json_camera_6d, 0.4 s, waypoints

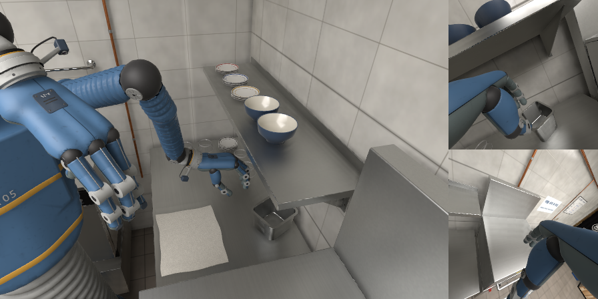R -243 70 552, 0 82 57, 86 30 -42, 154, tips 26 -17 196, 37 167 199, 7 168 200, -22 168 194. L 54 168 1234, 42 75 51, -88 47 4, 51, tips 26 -37 198, 37 -113 200, 7 -114 200, -22 -114 194. Camera 2003, 0 -82 -58
{"right": {"position": [-0.243, 0.070, 0.552], "rotation": [0.517, -0.491, 0.701, 0.856, 0.299, -0.422], "gripper": 0.154, "thumb": [0.026, -0.017, 0.196], "index": [0.037, 0.167, 0.199], "middle": [0.007, 0.168, 0.200], "ring": [-0.022, 0.168, 0.194]}, "left": {"position": [0.054, 0.168, 1.234], "rotation": [0.213, 0.460, -0.862, -0.880, 0.474, 0.035], "gripper": 0.051, "thumb": [0.026, -0.037, 0.198], "index": [0.037, -0.113, 0.200], "middle": [0.007, -0.114, 0.200], "ring": [-0.022, -0.114, 0.194]}}

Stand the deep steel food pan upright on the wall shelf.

{"right": {"position": [-0.244, 0.071, 0.552], "rotation": [0.517, -0.492, 0.701, 0.856, 0.300, -0.421], "gripper": 0.154, "thumb": [0.026, -0.017, 0.196], "index": [0.037, 0.167, 0.199], "middle": [0.007, 0.168, 0.200], "ring": [-0.022, 0.168, 0.194]}, "left": {"position": [0.182, 0.275, 1.276], "rotation": [0.595, 0.464, -0.656, -0.741, 0.633, -0.225], "gripper": 0.051, "thumb": [0.026, -0.036, 0.199], "index": [0.037, -0.113, 0.200], "middle": [0.007, -0.114, 0.200], "ring": [-0.022, -0.114, 0.194]}}
